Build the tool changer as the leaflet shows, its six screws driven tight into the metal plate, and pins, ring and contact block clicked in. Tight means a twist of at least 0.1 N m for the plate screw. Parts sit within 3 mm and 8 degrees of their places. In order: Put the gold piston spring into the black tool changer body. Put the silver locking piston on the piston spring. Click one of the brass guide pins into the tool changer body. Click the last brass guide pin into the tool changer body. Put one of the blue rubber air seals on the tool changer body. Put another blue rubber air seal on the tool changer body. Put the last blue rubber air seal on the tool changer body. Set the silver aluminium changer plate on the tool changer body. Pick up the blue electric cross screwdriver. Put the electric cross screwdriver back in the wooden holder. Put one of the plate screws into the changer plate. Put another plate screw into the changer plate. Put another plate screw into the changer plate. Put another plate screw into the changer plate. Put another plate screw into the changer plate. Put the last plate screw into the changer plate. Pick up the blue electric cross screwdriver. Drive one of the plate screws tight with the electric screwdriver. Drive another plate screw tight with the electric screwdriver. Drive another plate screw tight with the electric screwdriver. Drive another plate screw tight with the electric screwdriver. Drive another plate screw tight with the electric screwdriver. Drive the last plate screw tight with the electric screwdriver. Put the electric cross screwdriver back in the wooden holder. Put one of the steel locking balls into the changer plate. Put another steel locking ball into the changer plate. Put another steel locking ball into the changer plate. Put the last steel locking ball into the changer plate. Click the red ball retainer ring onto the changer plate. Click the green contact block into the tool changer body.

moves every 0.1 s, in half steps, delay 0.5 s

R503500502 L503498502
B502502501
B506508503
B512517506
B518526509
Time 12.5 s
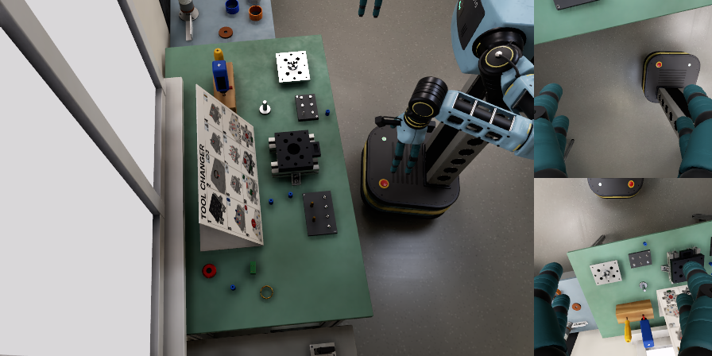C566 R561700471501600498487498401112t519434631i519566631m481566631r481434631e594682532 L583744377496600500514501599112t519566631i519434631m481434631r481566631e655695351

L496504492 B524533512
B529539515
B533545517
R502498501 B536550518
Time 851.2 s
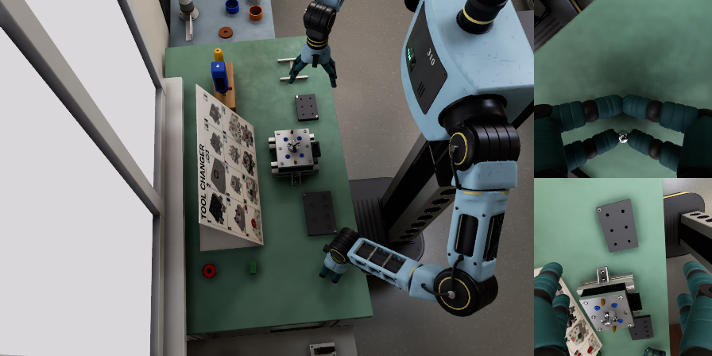C566 R530763450501599487599497486112t519434631i519566631m481566631r481434631e573694520 L547812318504600499448501415000t519506608i519493608m481489609r481512609e595711282

L497470520
L495472524500502500500
L494476525500508500500
L491476526500512500500
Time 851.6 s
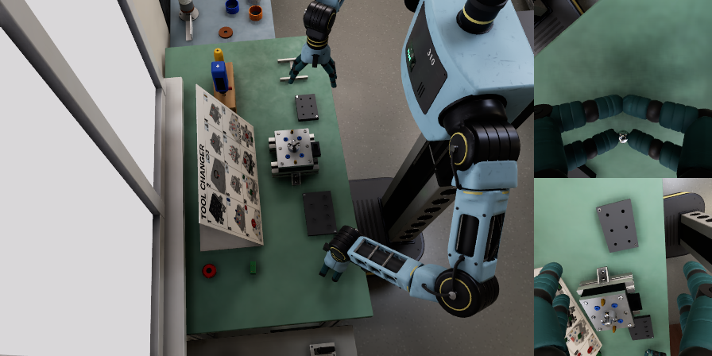C566 R530763450501599487599497486112t519434631i519566631m481566631r481434631e573694520 L547809319504600499448501415000t519506608i519493608m481489609r481512609e595710281

L491480528500514500500
L492482531500514500500
L492486534500514500500
L490488530500514500500
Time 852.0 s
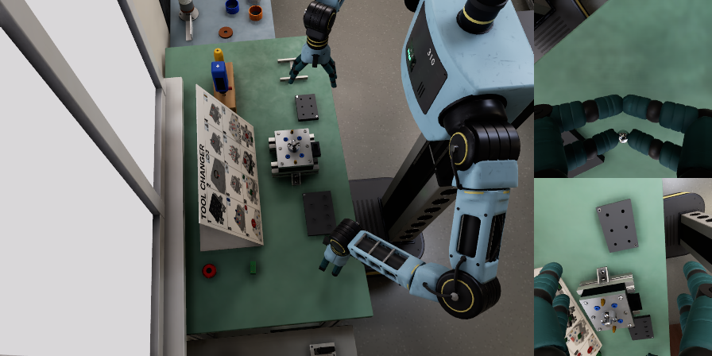C566 R530763450501599487599497486112t519434631i519566631m481566631r481434631e573694520 L546804323504600498447500415000t519506608i519493608m481489609r481512609e594709281

L490488530502514501500
L492488531502514501500
L490488533500514500500
L489488534500514500500
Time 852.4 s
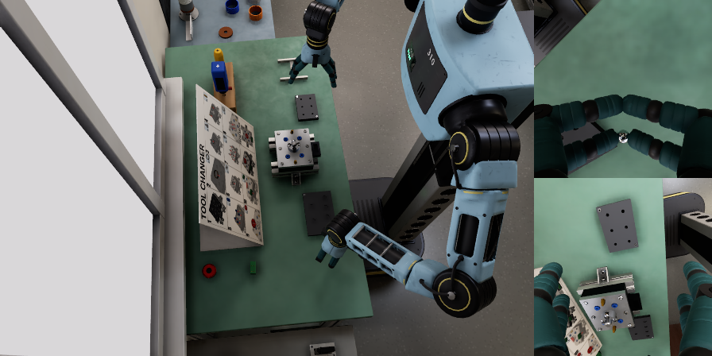C566 R530763450501599487599497486112t519434631i519566631m481566631r481434631e573694520 L544801327504600498441501420000t519506608i519493608m481489609r481512609e593711282

L488488533500514500500
L489490532500514500500
L489490532500514500500
L490490533500514500500
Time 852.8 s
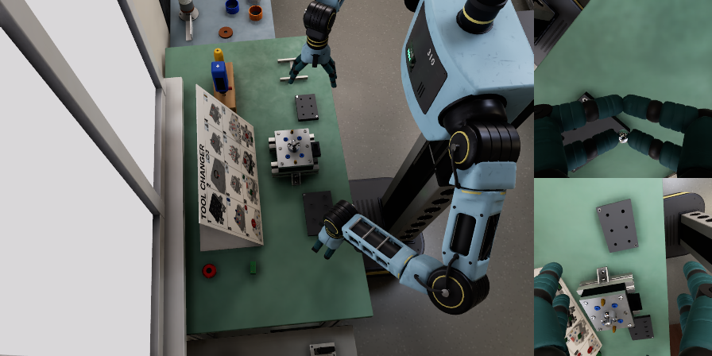C566 R530763450501599487599497486112t519434631i519566631m481566631r481434631e573694520 L543799333503600498434501425000t519506608i519493608m481489609r481512609e591713284

L489488532500514500500
L489488532500514500500
L489488532500514500500
L488488533502514501500
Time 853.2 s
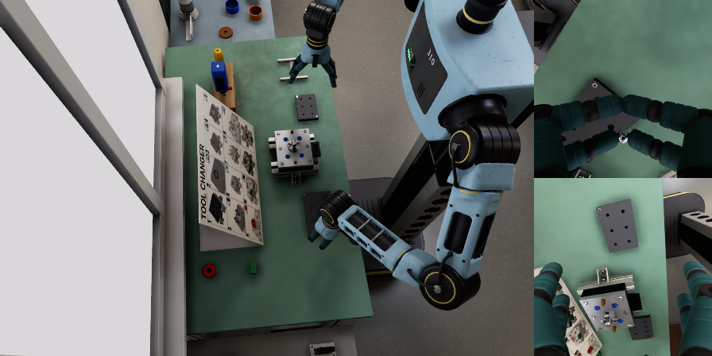C566 R530763450501599487599497486112t519434631i519566631m481566631r481434631e573694520 L540797338503600498428501431000t519506608i519493608m481489609r481512609e588716287

L489488532500516500500
L490488533500516500500
L490488533500514500500
L489488534502514501500
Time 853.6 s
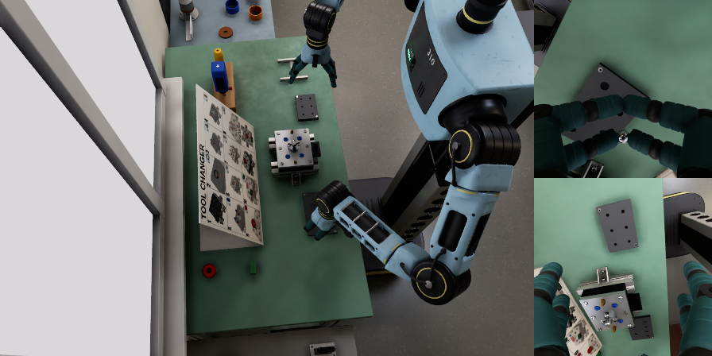C566 R530763450501599487599497486112t519434631i519566631m481566631r481434631e573694520 L538795344503600497422501437000t519506608i519493608m481489609r481512609e585719290

L488490533502514501500
L489490532500514500500
L489488532500514500500
L489486532500514500500
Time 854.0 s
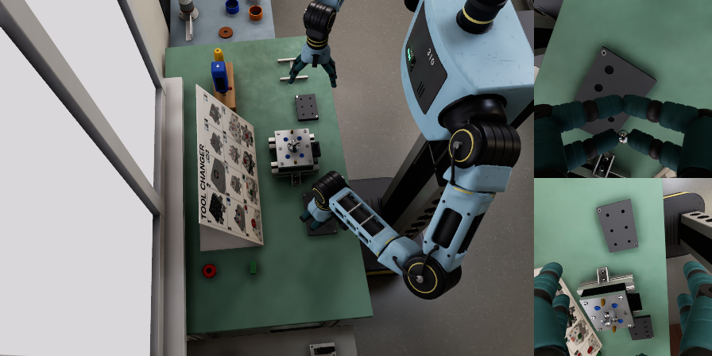C566 R530763450501599487599497486112t519434631i519566631m481566631r481434631e573694520 L536793349503600497417501445000t519506608i519493608m481489609r481512609e581721293

L492486531500514500500
L494486531500514500500
L492488531499514502500
L489488532500514500500
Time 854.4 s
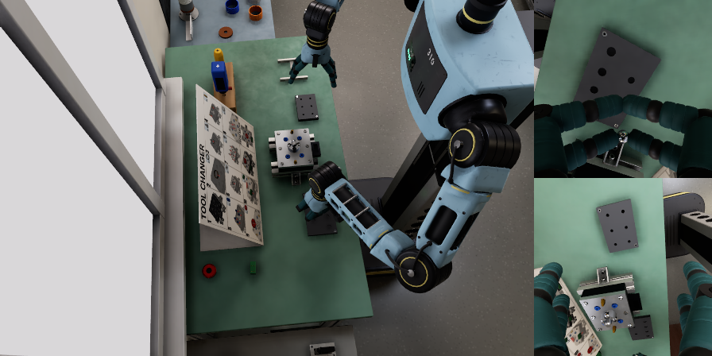C566 R530763450501599487599497486112t519434631i519566631m481566631r481434631e573694520 L534791355503600497412501452000t519506608i519493608m481489609r481512609e578723296

L489488532500514500500
L489488532502514501500
L492488531502514501500
L490488530502514501500
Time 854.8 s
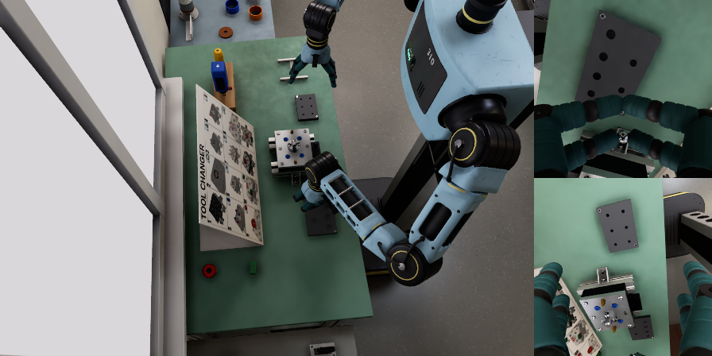C566 R529763450501599487599497486112t519434631i519566631m481566631r481434631e573694520 L532789360502600497409501460000t519506608i519493608m481489609r481512609e574724300

L490488530500516500500
L489490532500514500500
L489490532500514500500
L489492532500514500500
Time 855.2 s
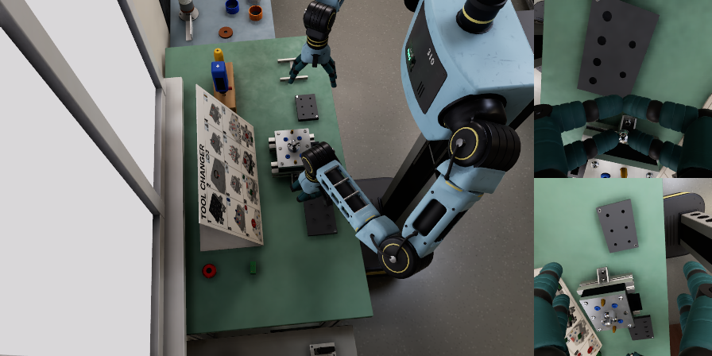C566 R529763450501599487599497486112t519434631i519566631m481566631r481434631e573694520 L530787366502600496405501468000t519506608i519493608m481489609r481512609e571725304

L489494532500514500500
L488494533502514501500
L486496532502514501500
L486496532502514501500
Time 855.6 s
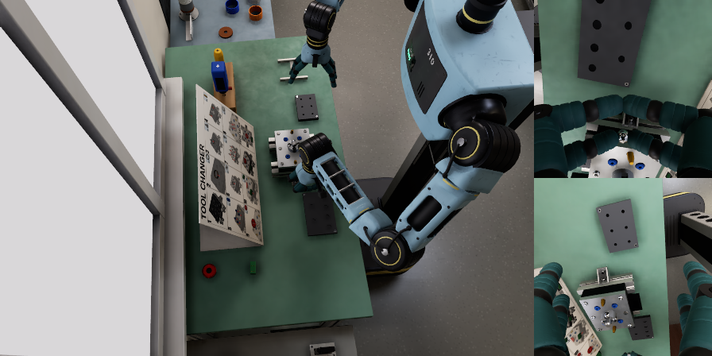C566 R530763450501599487599497486112t519434631i519566631m481566631r481434631e573694520 L528785371501600496403501476000t519506608i519493608m481489609r481512609e567726308

L486496532500514500500
L489498532500514500500
L488498529499510502500
L488498529
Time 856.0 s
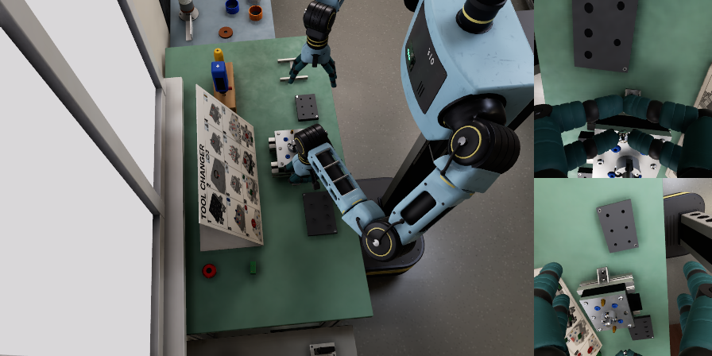C566 R529763450501599487599497486112t519434631i519566631m481566631r481434631e573694520 L525784377501600496401501485000t519506608i519493608m481489609r481512609e563726313

L487498530
L486500532
L488502533
L488504533
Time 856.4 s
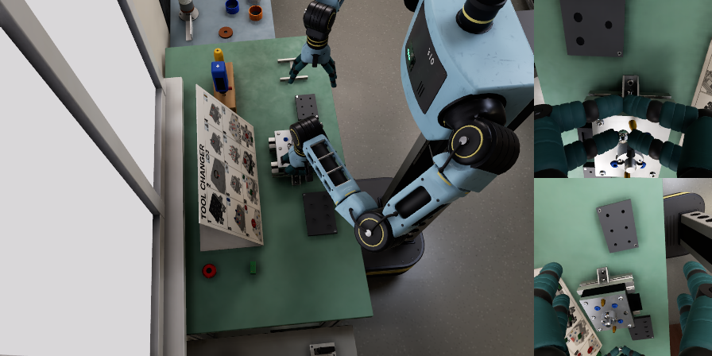C566 R529763450501599487599497486112t519434631i519566631m481566631r481434631e573694520 L523784383501600496400501493000t519506608i519493608m481489609r481512609e559726318

L492504531
L494502528
L498502523
L498502516
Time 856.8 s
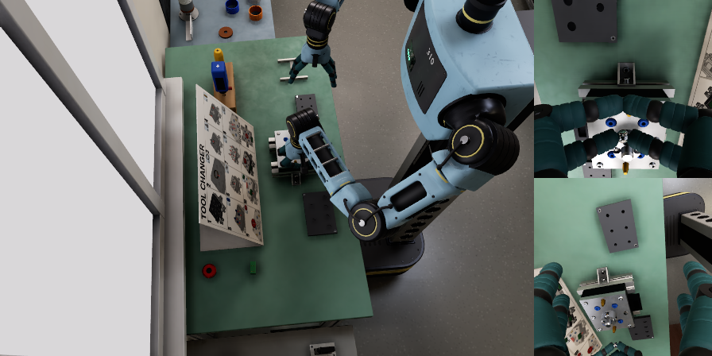C566 R530763450501599487599497486112t519434631i519566631m481566631r481434631e573694520 L520784388501600496400501494000t519506608i519493608m481489609r481512609e557726324

L500502513
hold
hold
hold
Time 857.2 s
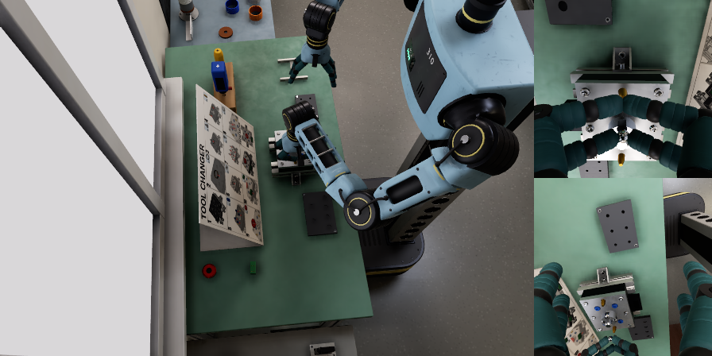C566 R529763450501599487599497486112t519434631i519566631m481566631r481434631e573694520 L518785394501600495400501494000t519506608i519493608m481489609r481512609e555726330

hold
hold
hold
L502500497
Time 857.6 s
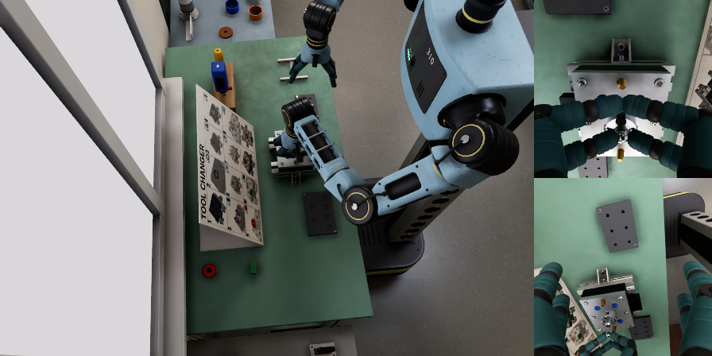C566 R529763450501599487599497486112t519434631i519566631m481566631r481434631e573694520 L518786396501600496400500494000t519506608i519493608m481489609r481512609e555726331

hold
hold
L502498497
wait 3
L501500498
L501502498
L503504500
L503508500
L504510501
L503512500
L503510500
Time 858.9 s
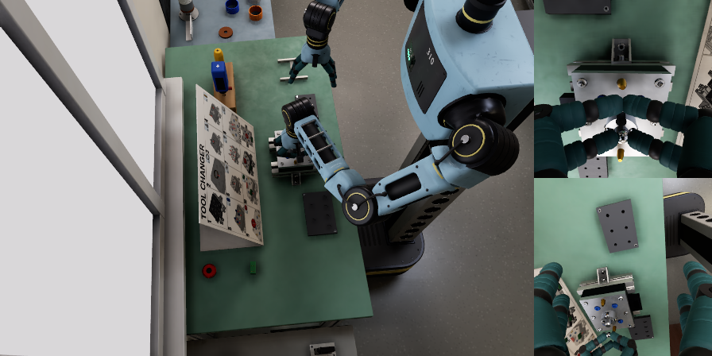C566 R529763450501599487599497486112t519434631i519566631m481566631r481434631e573694520 L518786396501600496400500494000t519506608i519493608m481489609r481512609e555726331

L502510501
L503508500
L503508500
L504506498
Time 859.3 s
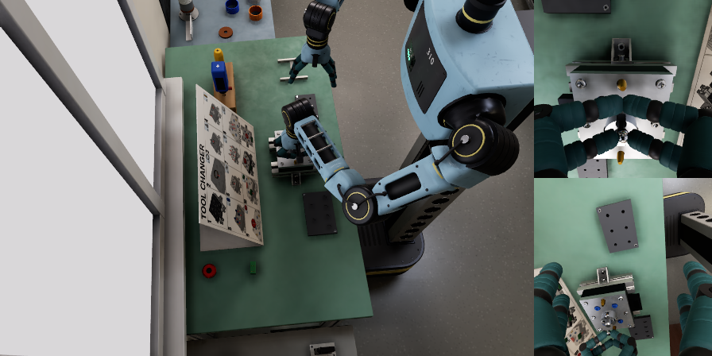C566 R529763450501599487599497486112t519434631i519566631m481566631r481434631e573694520 L518787396501600496400500494000t519506608i519493608m481489609r481512609e555726332

hold
hold
hold
Lt500499499
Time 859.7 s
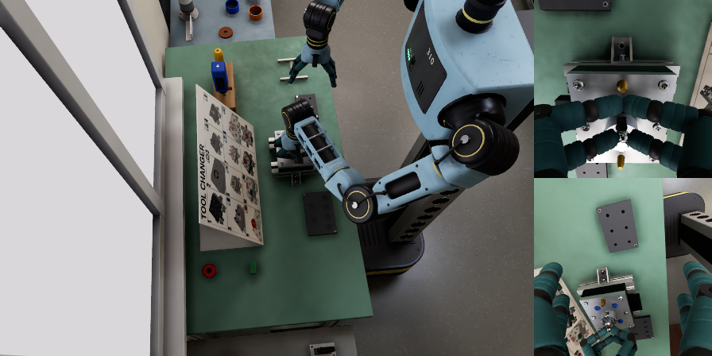C566 R529763450501599487599497486112t519434631i519566631m481566631r481434631e573694520 L518789397501600496400500494000t519506608i519493608m481489609r481512609e555726332

Lt500501499i500500499m500502498r500497498
Lt500505501i500496501m500500499r500500499
Lt500507501i500493501m500498500r500502500
Lt500506501m500498500
Lr500502501
Lt500502500m500499500r500501500
hold
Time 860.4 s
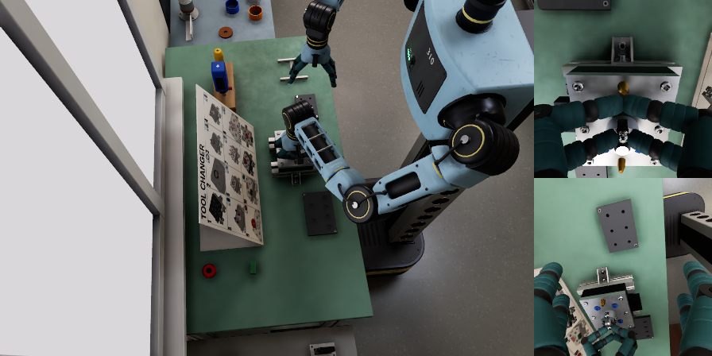C566 R529763450501599487599497486112t519434631i519566631m481566631r481434631e573694520 L518790397501600496400500494000t519507608i519493608m481488609r481512609e555726332

hold
hold
L502488497
L502474494
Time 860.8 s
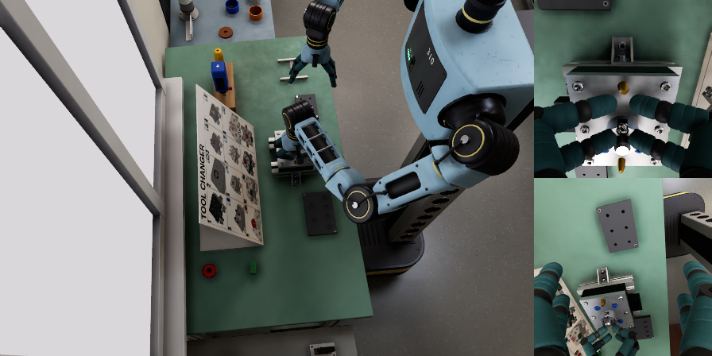C566 R529763450501599487599497486112t519434631i519566631m481566631r481434631e573694520 L518790397501600496400500494010t519513609i519487609m481486609r481514609e555726332

L501450486
L501434476
L499436454501492498500
L499450432501482498500
L499470417500472500500
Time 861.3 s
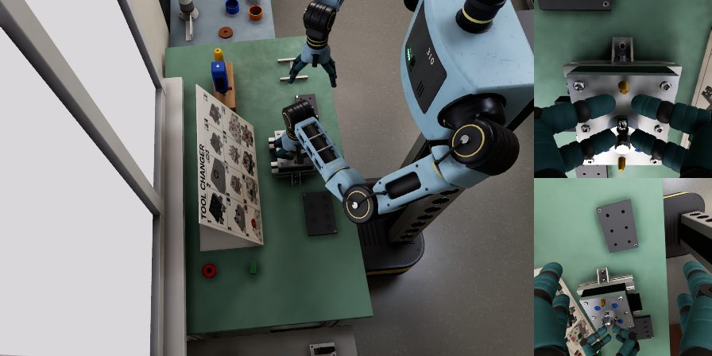C566 R529763450501599487599497486112t519434631i519566631m481566631r481434631e573694520 L518788396500600496400500494012t519514609i519486609m481486609r481514609e555726332

L502484414500464500500
L501490416498460499500
L501490418498458499500
L501490418498458499500
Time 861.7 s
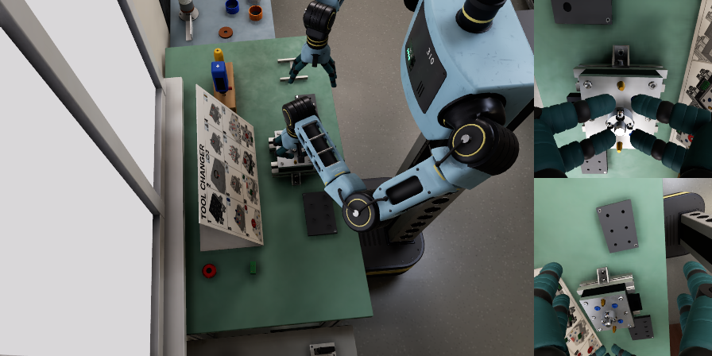C566 R529763450501599487599497486112t519434631i519566631m481566631r481434631e573694520 L518778390500600497401500490012t519514609i519486609m481486609r481514609e555724324

L501490418500458500500
L498494419500458500500
L497496420500458500500
L499498422498458499500
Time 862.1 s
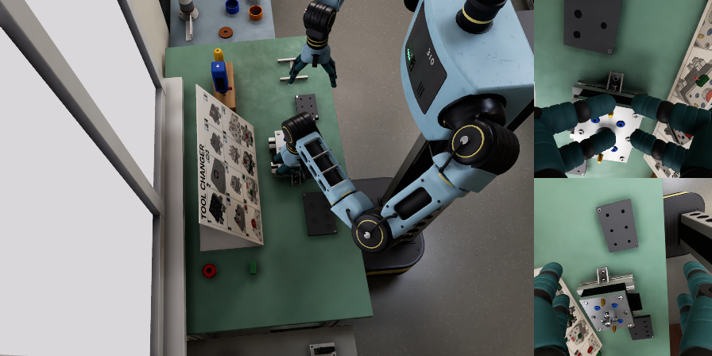C566 R530763450501599487599497486112t519434631i519566631m481566631r481434631e573694520 L517775376501600497405500468012t519514609i519486609m481486609r481514609e560724313

L500496423498458499500
L499496422500458500500
L494494421500460500500
L489494422500460500500
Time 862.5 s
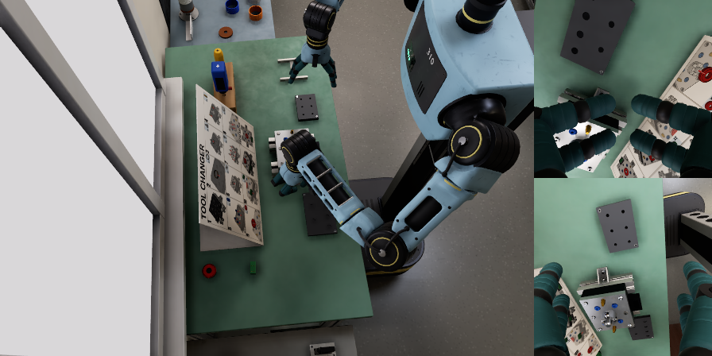C566 R530763450501599487599497486112t519434631i519566631m481566631r481434631e573694520 L517774362502600497417500445012t519514609i519486609m481486609r481514609e565722304

L482496424500458500500
L474500428500458500500
L467504430500458500500
L462506434498458499500
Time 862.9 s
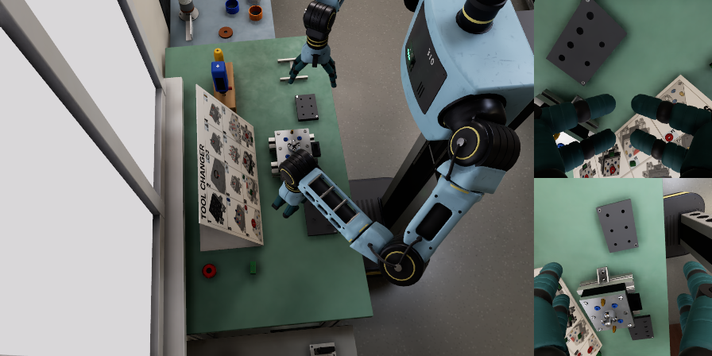C566 R529763450501599487599497486112t519434631i519566631m481566631r481434631e573694520 L516773349503600498433501426012t519514609i519486609m481486609r481514609e571720297

L460508433498458499500
L459506434500458500500
L459506434499460502500
L460504437499462502500
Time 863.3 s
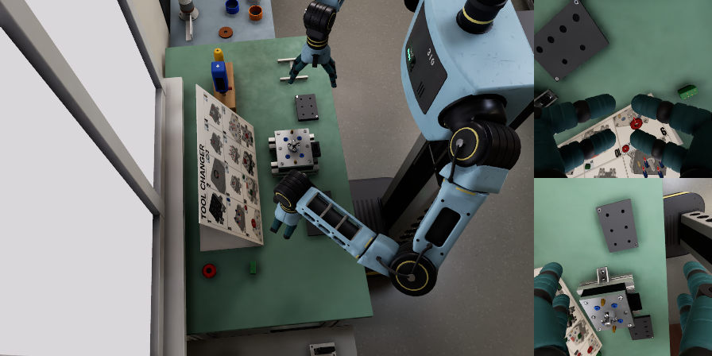C566 R530763450501599487599497486112t519434631i519566631m481566631r481434631e573694520 L511773337504600499454501411012t519514609i519486609m481486609r481514609e573718293

L463504442499464502500
L469500452499468502500
L477498460499474502500
L484498471499482502500
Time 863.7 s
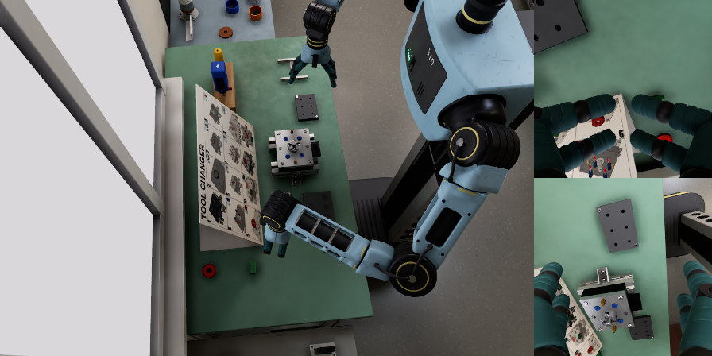C566 R529763450501599487599497486112t519434631i519566631m481566631r481434631e573694520 L503775326505600501478502402012t519514609i519486609m481486609r481514609e572717293

L490498480499490502500
hold
L498500496500498500500
L501500498
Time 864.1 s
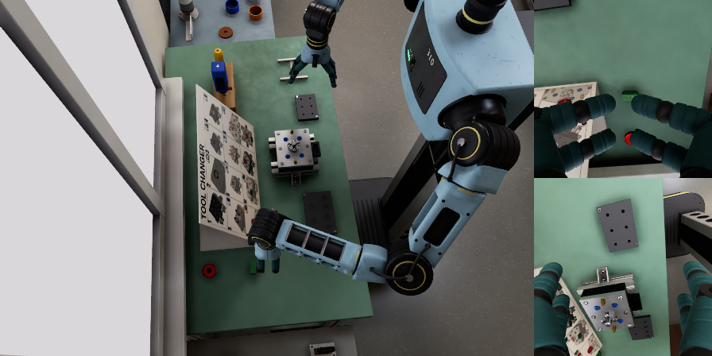C566 R529763450501599487599497486112t519434631i519566631m481566631r481434631e573694520 L497775317504600501498501400012t519514609i519486609m481486609r481514609e569716294

hold
hold
hold
hold
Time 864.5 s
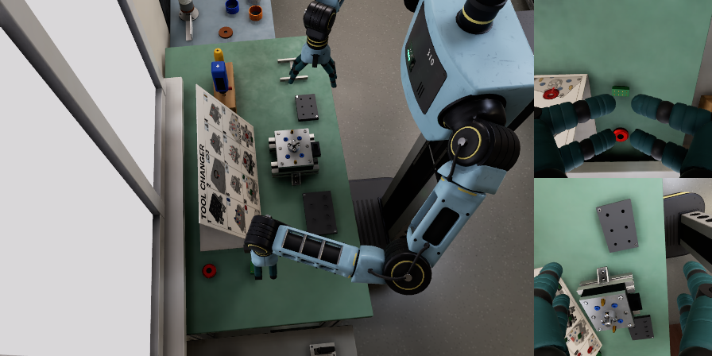C566 R530763450501599487599497486112t519434631i519566631m481566631r481434631e573694520 L495775314504600501502501400012t519514609i519486609m481486609r481514609e568716294

L503498502
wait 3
B501500500
B507502500
B518505500
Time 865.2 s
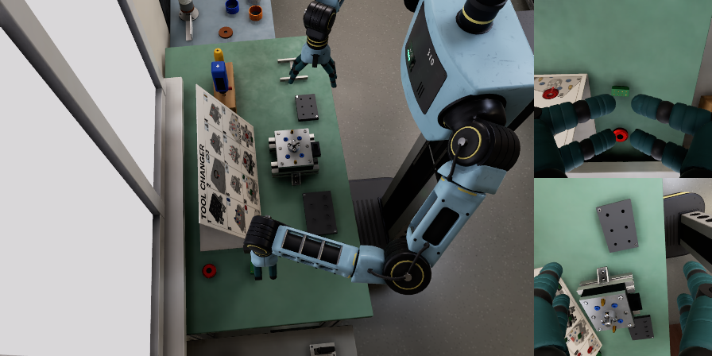C566 R530763450501599487599497486112t519434631i519566631m481566631r481434631e573694520 L495775315504600501502501400012t519514609i519486609m481486609r481514609e568716294

B530509500
B539511500
B545513499
B547513499
B545513500
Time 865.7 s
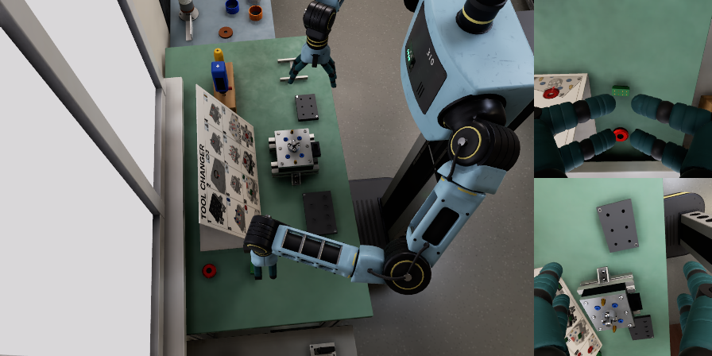C566 R528763449500599487599498486112t519434631i519566631m481566631r481434631e570694519 L494775314504600501502501400012t519514609i519486609m481486609r481514609e565716293

L506496502 B539511500
B530508500
B518505500
hold
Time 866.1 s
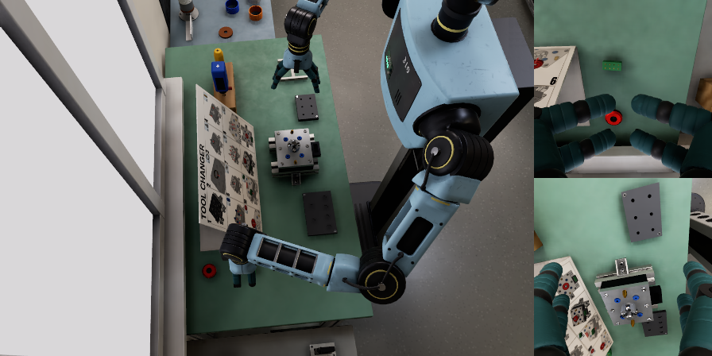C566 R511763443501599487599497486112t519434631i519566631m481566631r481434631e552694512 L476775308504600501502501400012t519514609i519486609m481486609r481514609e547716286

hold
hold
hold
hold
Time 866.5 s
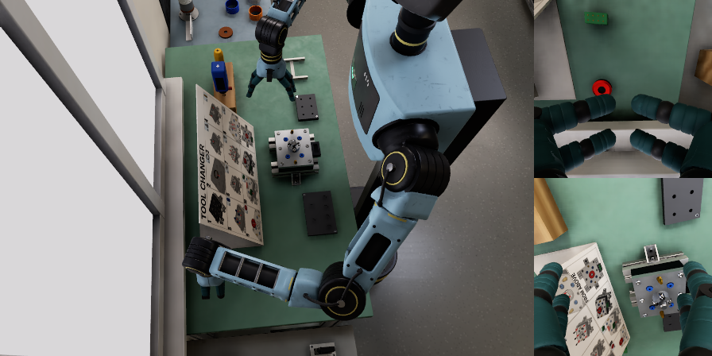C566 R495763437501599487599497486112t519434631i519566631m481566631r481434631e539694508 L460776302504600501502501400012t519514609i519486609m481486609r481514609e535716281

hold
hold
hold
hold
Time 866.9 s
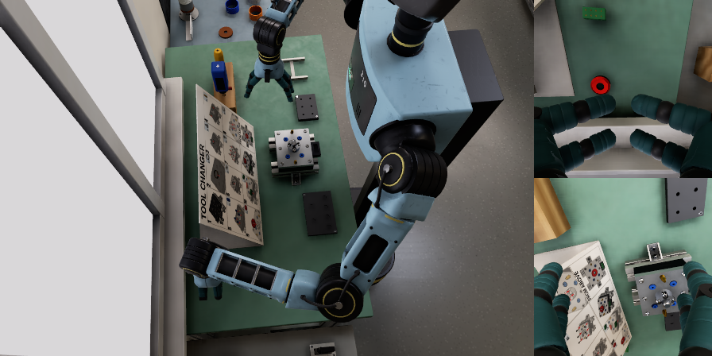C566 R496763437500599487599498486112t519434631i519566631m481566631r481434631e539694507 L461775302504600501502501400012t519514609i519486609m481486609r481514609e534716281

hold
hold
hold
Lt500501502i500499502m500499502r500501502
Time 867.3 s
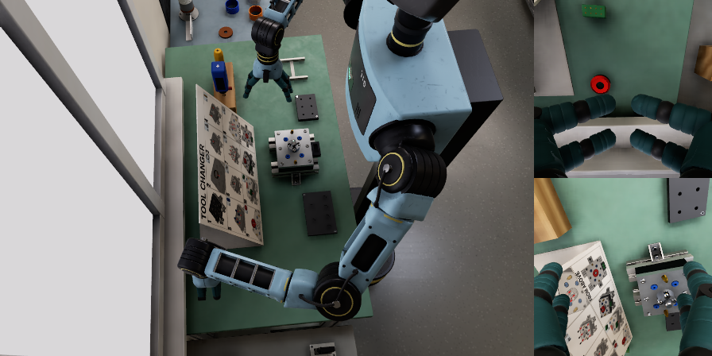C566 R495763437501599487599497486112t519434631i519566631m481566631r481434631e539694507 L460775302504600501502501400012t519514609i519486609m481486609r481514609e534716281

Lt500509511i500490511m500491511r500509511
Lt500526520i500472521m500473521r500527521
Lt500543520i500461521m500461521r500539521
Lt500539512i500458513m500457513r500542513
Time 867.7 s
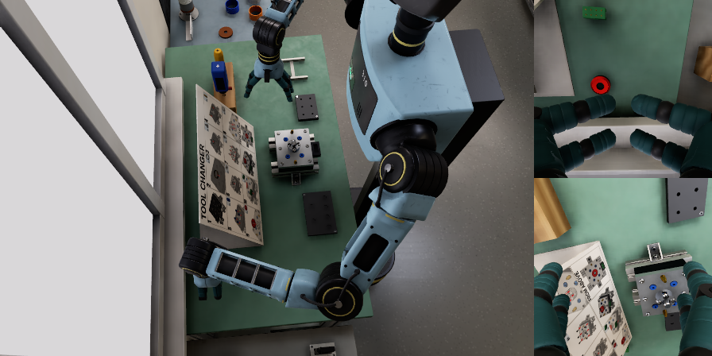C566 R496763437501599487599497486112t519434631i519566631m481566631r481434631e539694507 L461775302504600501502501400012t519514609i519486609m481486609r481514609e534716281

Li500472504m500472504r500528504
Lt500512499i500482499m500483499r500517499
Lt500506499i500492499
Lm500496499
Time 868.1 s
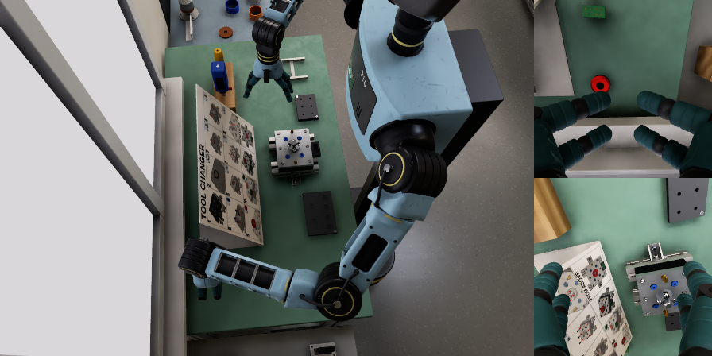C566 R495763437501599487599497486112t519434631i519566631m481566631r481434631e539694507 L461775302504600501502501400042t519530625i519472624m481472624r481528624e534716281

L502500501t500491500i500510500m500509500r500491500
L500504503t500488500i500512500m500511500r500488500
L497512508t500489500m500511500r500489500
L492522514t500490499i500510499m500510499r500490499
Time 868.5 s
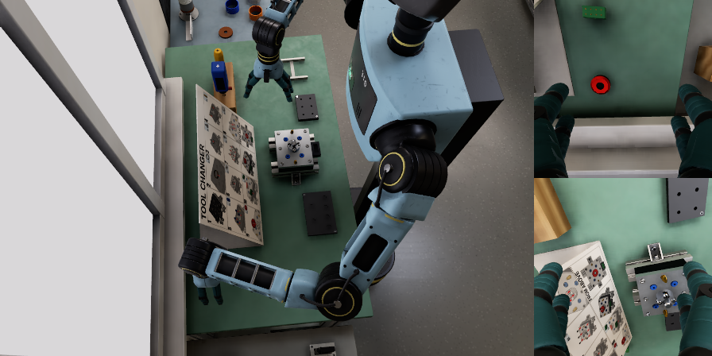C566 R495763437501599487599497486112t519434631i519566631m481566631r481434631e539694507 L460775302504600501502501400111t519564632i519437632m481437632r481563632e534716281

L489530522t500489499i500510499m500510499r500490499
L485538526t500489500i500511500m500511500r500489500
L486544529t500488500i500511500m500511500r500488500
L484548528499500502500t500487500i500512500m500512500r500488500
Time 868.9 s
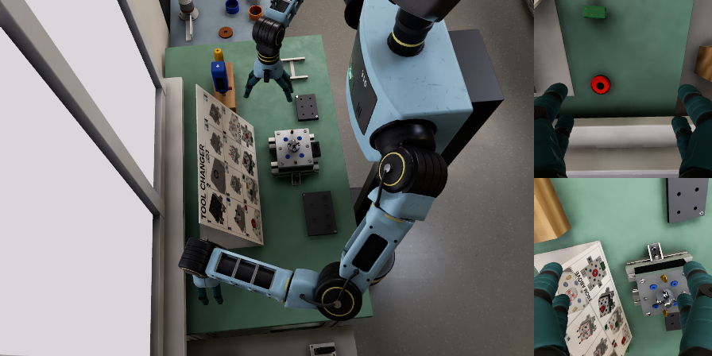C566 R495763437501599487599497486112t519434631i519566631m481566631r481434631e539694507 L460776302504600501502501400097t519556632i519443632m481444632r481556632e534716282

L485550526i500512500m500511500r500489500
L486550522t500495500i500505500m500505500r500495500
L486552519t500498500i500505500m500505500r500496500
L489554514t500497500i500504500m500504500r500496500
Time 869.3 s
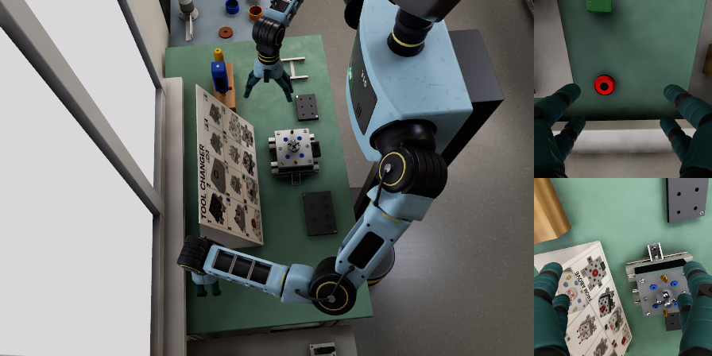C566 R495763437501599487599497486112t519434631i519566631m481566631r481434631e539694507 L458782306505600501502501400073t519544631i519454631m481455631r481545631e530718287

L493554512t500499500i500502500m500502500r500498500
L496550509i500502500m500501500
L498544509
L500536507
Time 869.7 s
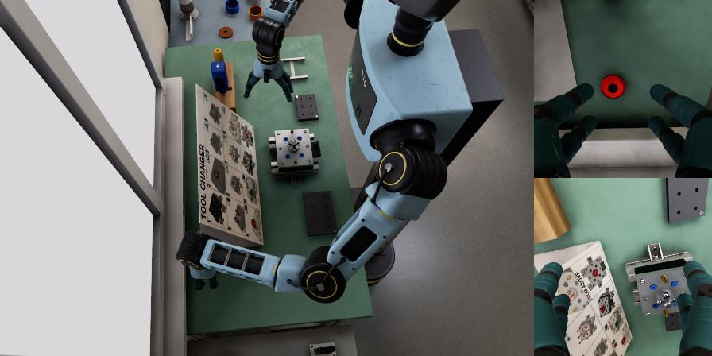C566 R495763437501599487599497486112t519434631i519566631m481566631r481434631e539694507 L455791310504600501502501400052t519533631i519465631m481465631r481534631e527720293

L500526507499500502500
L499518504
L500512503
hold
